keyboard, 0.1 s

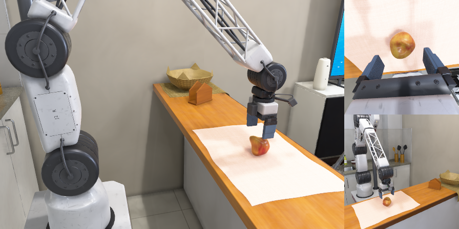R 298 408 892, 0 100 0, 25 0 -97, 94. Camera 504, 0 37 93, 100 0 0

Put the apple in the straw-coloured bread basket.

> f12
